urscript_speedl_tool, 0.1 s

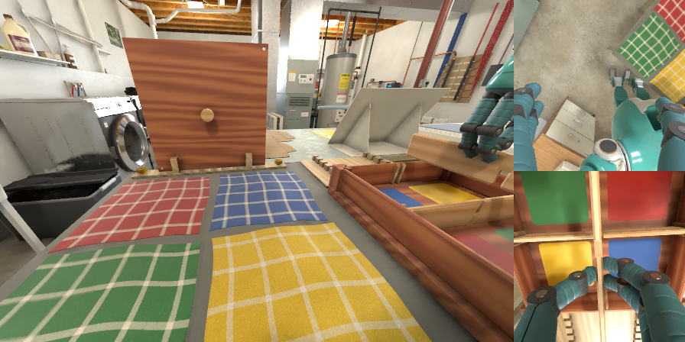R 395 93 281, 0 100 0, -99 0 -17, 2, tips 0 -10 145, 12 9 146, -12 9 146. L -361 -274 -140, 0 100 0, 70 0 72, 126, tips 0 75 145, 12 -74 147, -12 -74 147. Base. Head -46 25. Camera 252, 0 42 91, 100 0 0

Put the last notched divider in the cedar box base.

speedl(in_tool([-0.005, 0.000, 0.023, -0.03, -0.01, 0.00]), a=5) # right
rq_move(255) # right
set_thumb([0.000, 0.000, 0.000]) # right
set_index([0.000, 0.000, 0.000]) # right
set_middle([0.000, 0.000, 0.000]) # right
speedl(in_tool([0.000, 0.000, 0.000, 0.00, 0.00, 0.00]), a=5) # left
rq_move(0) # left
set_thumb([0.000, 0.000, 0.000]) # left
set_index([0.000, 0.000, 0.000]) # left
set_middle([0.000, 0.000, 0.000]) # left
set_base([0.000, 0.000, 0.00])
set_head([0.00, 0.00])
